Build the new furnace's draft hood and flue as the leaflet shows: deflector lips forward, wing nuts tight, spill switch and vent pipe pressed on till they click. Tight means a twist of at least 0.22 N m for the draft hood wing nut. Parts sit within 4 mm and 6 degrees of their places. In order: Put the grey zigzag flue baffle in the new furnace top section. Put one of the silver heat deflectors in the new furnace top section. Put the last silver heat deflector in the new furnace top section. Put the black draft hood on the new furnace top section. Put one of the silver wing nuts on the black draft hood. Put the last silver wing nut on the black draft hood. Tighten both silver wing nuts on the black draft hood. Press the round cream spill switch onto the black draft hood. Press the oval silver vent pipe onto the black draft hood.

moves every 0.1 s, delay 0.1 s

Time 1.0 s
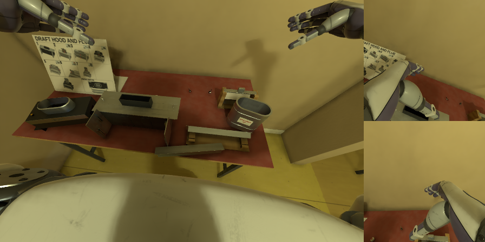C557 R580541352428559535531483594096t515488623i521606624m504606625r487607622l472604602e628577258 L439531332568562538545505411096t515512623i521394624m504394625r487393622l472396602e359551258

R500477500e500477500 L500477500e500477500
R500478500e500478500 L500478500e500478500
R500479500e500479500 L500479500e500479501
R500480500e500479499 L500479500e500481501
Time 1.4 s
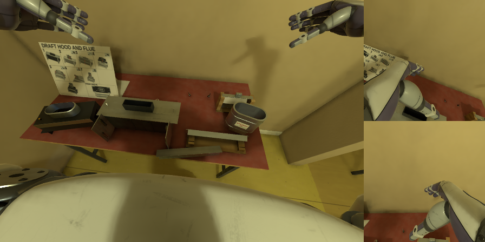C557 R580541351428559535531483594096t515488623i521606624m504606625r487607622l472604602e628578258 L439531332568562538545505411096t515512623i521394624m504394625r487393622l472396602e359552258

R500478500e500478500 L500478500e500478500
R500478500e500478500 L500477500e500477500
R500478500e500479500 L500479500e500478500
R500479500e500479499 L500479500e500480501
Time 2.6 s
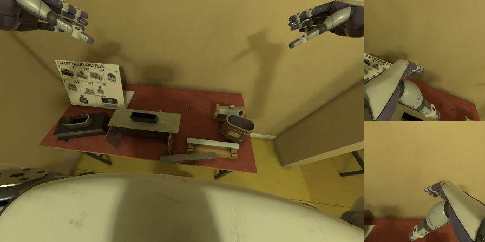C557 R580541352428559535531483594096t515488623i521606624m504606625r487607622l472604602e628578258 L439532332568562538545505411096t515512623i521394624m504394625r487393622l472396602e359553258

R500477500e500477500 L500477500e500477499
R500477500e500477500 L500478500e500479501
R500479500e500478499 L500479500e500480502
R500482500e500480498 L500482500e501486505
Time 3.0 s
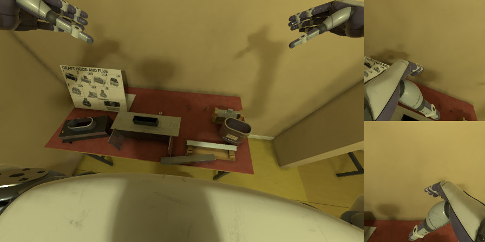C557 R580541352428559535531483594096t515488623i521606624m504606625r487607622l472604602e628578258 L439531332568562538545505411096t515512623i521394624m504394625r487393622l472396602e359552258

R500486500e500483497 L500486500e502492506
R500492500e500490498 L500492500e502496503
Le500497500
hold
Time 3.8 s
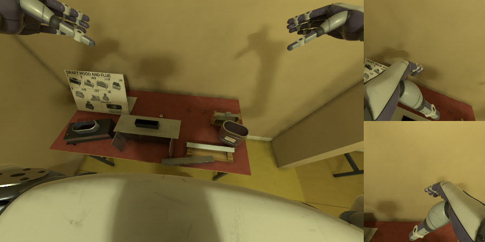C557 R580543351428559535531483594096t515488623i521606624m504606625r487607622l472604602e628579258 L439533332568562538545505411096t515512623i521394624m504394625r487393622l472396602e359556260

B500519500
L498500501 B500535500
B500549500
B500557500
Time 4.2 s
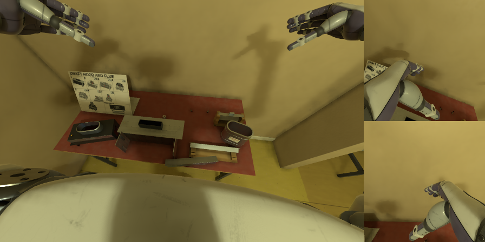C557 R580543352427559535531483594096t515488623i521606624m504606625r487607622l472604602e629579258 L439533332568563538545505411096t515512623i521394624m504394625r487393622l472396602e360555260

B500559501
B500555501
B500546500
B500533500
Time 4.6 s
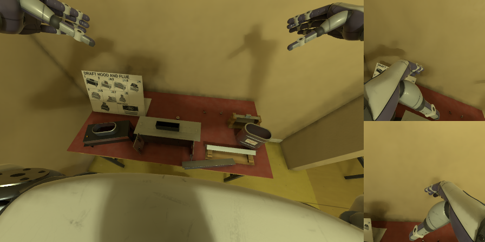C557 R580542351428560535531483594096t515488623i521606624m504606625r487607622l472604602e630579257 L439533333569562538545505411096t515512623i521394624m504394625r487393622l472396602e361555260

B500518500
hold
L505499499
hold
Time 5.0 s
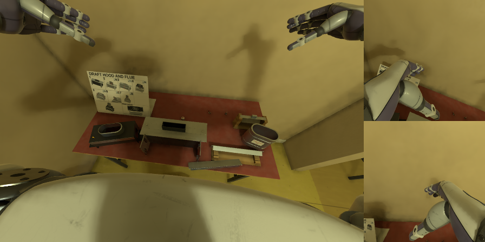C557 R580542351428560535531483594096t515488623i521606624m504606625r487607622l472604602e629579258 L439533333569562538545505411096t515512623i521394624m504394625r487393622l472396602e360555260

hold
hold
B500500500
hold
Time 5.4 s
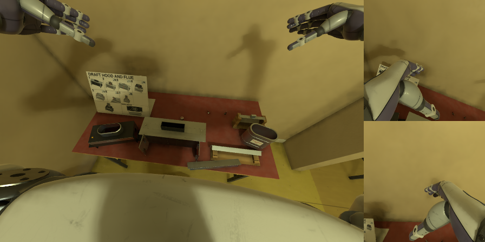C557 R580542351428559535531483594096t515488623i521606624m504606625r487607622l472604602e629579258 L439533332568562538545505411096t515512623i521394624m504394625r487393622l472396602e359555260

Ri501500500r500489501l500498501
Ri502500500m501500500r500458494l502476507
Rm502500500r502436467l506446496
Ri502500500r503448447l507438468
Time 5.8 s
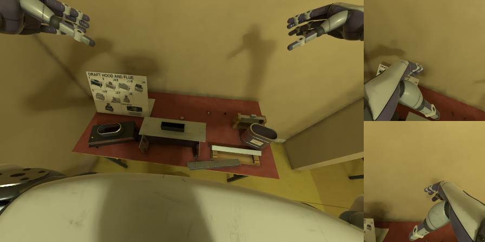C557 R580543351427559535531483594096t515488623i522605624m504606625r487578620l473590608e628579258 L439533332568562538545505411096t515512623i521394624m504394625r487393622l472396602e359555260

Rr502475456l504462454
Rr501496479l502488462
Rl500500484
Rr500501495l501500495
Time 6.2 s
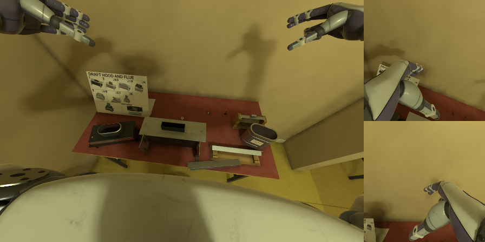C557 R580542351428559535531483594096t515488623i524605624m506606625r490539571l478539563e628579258 L439533332568562538545505411096t515512623i521394624m504394625r487393622l472396602e359555260

Rl500500498 L496508502500501501500
Rr500500498 L490519504499502503500
Rr500500499 L485533507498504507500
L481542510498506510500
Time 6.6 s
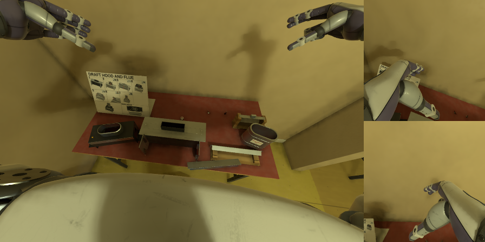C557 R580542351428559535531483594096t515488623i524605624m506606625r490539567l478539560e628579258 L436539334567565536543506410096t515512623i521394624m504394625r487393622l472396602e362568264

Rr500501499 L479548510498508512500
L478550510498509513500
L477549509499510515500
L477549510500510516500
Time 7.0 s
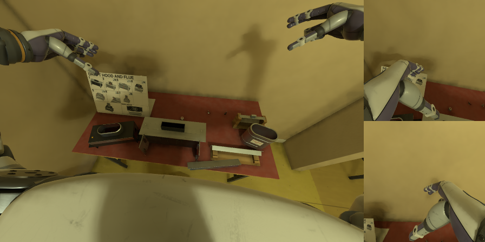C557 R580542351428559535531483594096t515488623i524605624m506606625r490540566l478539560e628579258 L427559337559577527530510405096t515512623i521394624m504394625r487393622l472396602e369588262

L477550510501511517500
L478550510502511516500
L478550510502512516500
L478550510503512516500
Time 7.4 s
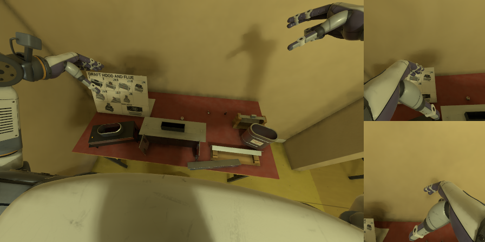C557 R580542351428559535531483594096t515488623i524605624m506606625r490540566l478539560e628579258 L419576340546586521515516402096t515512623i521394624m504394625r487393622l472396602e372596255

L479550509504511516500
L478551509505511515500
L479548508505510513500
L480545508504508511500
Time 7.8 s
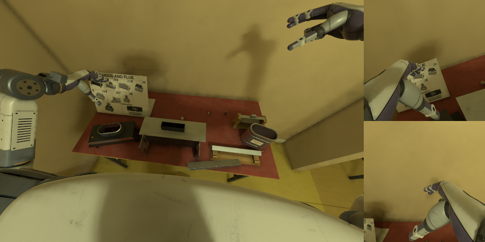C557 R580542351428559535531483594096t515488623i524605624m506606625r490540566l478539560e628579258 L409598344530593520494522403096t515512623i521394624m504394625r487393622l472396602e377605245

L482539507503506508500
L485533506503505506500
L490522504502503504500
L495511502
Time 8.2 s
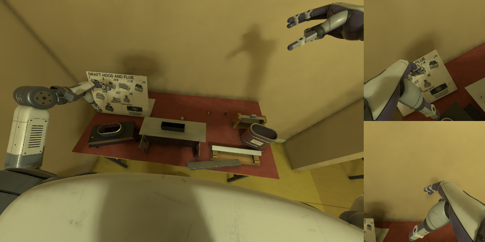C557 R580542351428559535531483594096t515488623i524605624m506606625r490540566l478539560e628579258 L403611347523595521485525404096t515512623i521394624m504394625r487393622l472396602e379607241

hold
L500500500
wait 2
R498499500500500502500
R494497501500499505500
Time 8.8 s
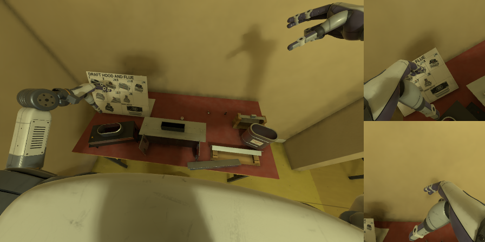C557 R580542351428559535531483594096t515488623i524605624m506606625r490540566l478539560e628579258 L402612347522595521485525404096t515512623i521394624m504394625r487393622l472396602e379608240

R487494501500497511500e497504503
R481490502501495517500e496506504
R475486502500493523500e494509506
R472481501499492529500e491512508
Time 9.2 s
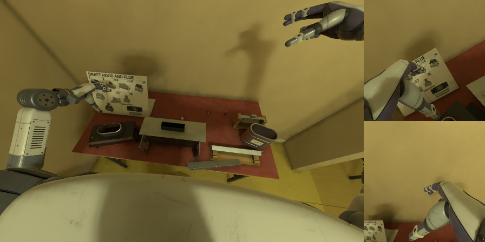C557 R575540352419549533530486594096t515488623i524605624m506606625r490540566l478539560e627580259 L402612347522595521485525404096t515512623i521394624m504394625r487393622l472396602e379608240

R471475500498491535500e489514509
R473470499496489541500e487516510
R476465498494487547500e485519511
R484462499491486552500e483521511
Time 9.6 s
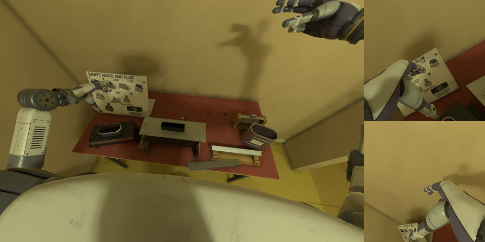C557 R564529351403510521521501598096t515488623i524605624m506606625r490540566l478539560e623585262 L402612347522595521485525404096t515512623i521394624m504394625r487393622l472396602e379608240

R494460500488484558500e480523512
R507461504485482563500e477524512
R520468510481479567500e475525511
R532479517478477570500e472526511
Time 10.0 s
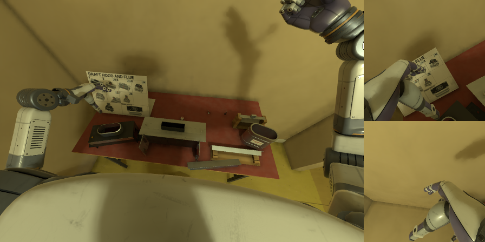C557 R561511351419441505491521597096t515488623i524605624m506606625r490540566l478539560e616593267 L402612347522595521485525404096t515512623i521394624m504394625r487393622l472396602e379607240

R542495526475475573500e469527510
R547514535473474576500e467527509
R546536544471473578500
R537559550470472579500
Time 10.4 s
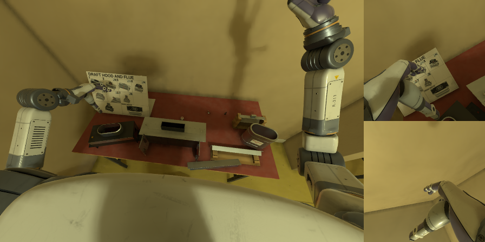C557 R582507363510404524434512574096t515488623i524605624m506606625r490540566l478539560e602605271 L402612347522595521485525404096t515512623i521394624m504394625r487393622l472396602e379608240

R523580552469472579500
R505598549467473580500
R497605540466480574500
R503602526467491563500
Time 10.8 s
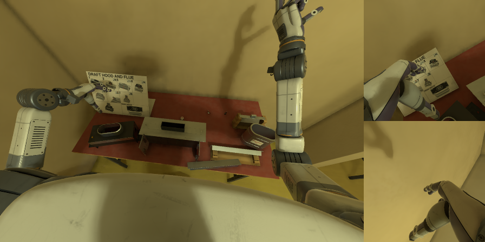C557 R592536382564460566423464553096t515488623i524605624m506606625r490540566l478539560e590613273 L402612347522595521485525404096t515512623i521394624m504394625r487393622l472396602e379607240

R512598512467500552500
R517603501466506544500
R528631489459514537500
R538661470450519530500e481515486
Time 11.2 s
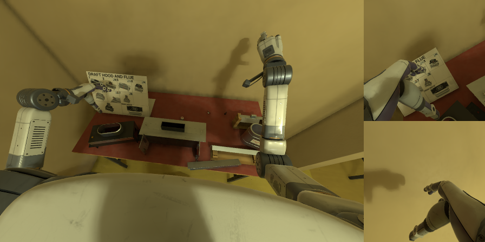C557 R595579389560542568457445571096t515488623i524605624m506606625r490540566l478539560e580618272 L402612347522595521485525404096t515512623i521394624m504394625r487393622l472396602e379607240

R536669449447519526500e483515483
R525629446459515528500
R517571460478511531500
R514528475492510531500e511497499
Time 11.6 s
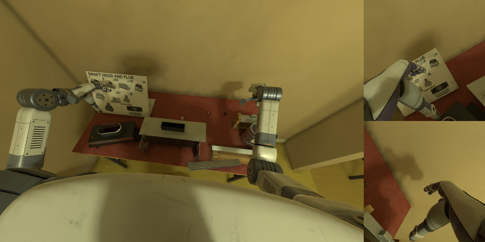C557 R606640371542590512491491599096t515488623i524605624m506606625r490540566l478539560e574624265 L402612347522595521485525404096t515512623i521394624m504394625r487393622l472396602e379607240

R511513482497508530500e514496499
R508507486498507527500e513496499
R507503489500506524500e510497500
R506500491500505520500e508498499
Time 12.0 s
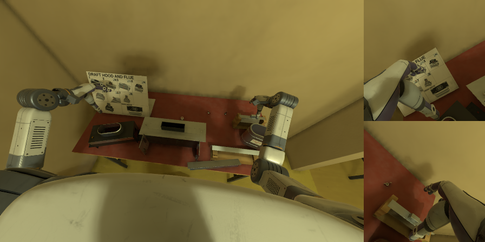C557 R609649362504600501505498600096t515488623i524605624m506606625r490540566l478539560e578623265 L402612347522595522485525404096t515512623i521394624m504394625r487393622l472396602e379608240

R504499492501504517500e507498499
R503497493501503514500e506498499
R502497495501502510500e504499499
R502498497500501506500
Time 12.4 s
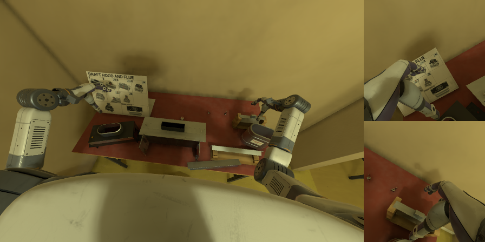C557 R610649359478598503511499599096t515488623i524605624m506606625r490540566l478539560e581622265 L402612347522595522485525404096t515512623i521394624m504394625r487393622l472396602e379608240

R501499499500501503500
R500500500
hold
hold
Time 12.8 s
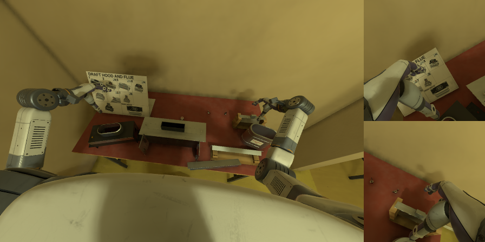C557 R611648358474597503512500599096t515488623i524605624m506606625r490540566l478539560e582622265 L402612347522595521485525404096t515512623i521394624m504394625r487393622l472396602e379607240

hold
R504509501t500506501i500491501m500493500
R507518503t500512501i500485501m500488500
R507525502t500513501i500486501m500488500
R504527501t500513500i500489500m500488500
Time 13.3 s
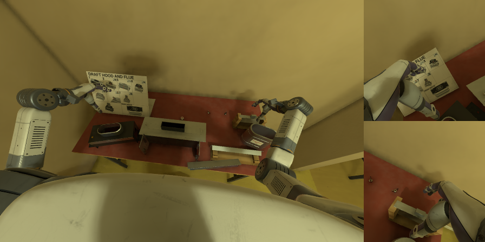C557 R612652359474597503512500599090t515494624i524596626m506600625r490540566l478539560e582622265 L402612347522595521485525404096t515512623i521394624m504394625r487393622l472396602e379607240

R501525500t500512500i500489500m500488500
R500520500t500513500i500490500m500488500
R499511500t500513500i500489500m500488500
R500505500t500510500i500495500m500490500
